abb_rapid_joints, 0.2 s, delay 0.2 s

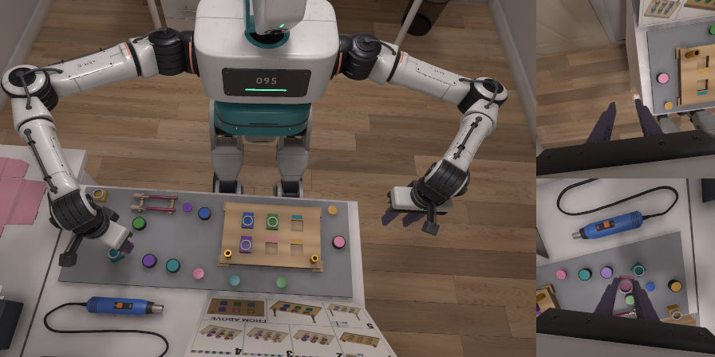R joints 105 62 -107 95 97 -86 57, 469 -365 101, -1 1 -100, -43 -90 0, 33. L joints 86 70 -77 110 92 -99 36, 415 350 130, 0 0 -100, -6 -100 0, 45. Torso joints 300. Base. Camera 706 -35 989, -43 5 -90, 2 100 5
T_ROB_R: MoveAbsJ [105.0,62.5,-107.2,95.3,97.3,-85.8,57.2], vmax, fine, tool0;
T_ROB_R: g_MoveTo 32.8;
T_ROB_L: MoveAbsJ [85.7,69.7,-76.6,109.6,91.9,-99.4,36.4], vmax, fine, tool0;
T_ROB_L: g_MoveTo 44.8;
Set_torso [300.2];
Set_base [0.0,0.0,0.0];

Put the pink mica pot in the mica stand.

T_ROB_R: MoveAbsJ [103.6,49.3,-105.2,100.2,100.1,-83.4,67.8], vmax, fine, tool0;
T_ROB_R: g_MoveTo 23.8;
T_ROB_L: MoveAbsJ [85.7,69.7,-76.6,109.6,91.9,-99.3,36.3], vmax, fine, tool0;
T_ROB_L: g_MoveTo 44.3;
Set_base [-0.2,0.0,0.0];
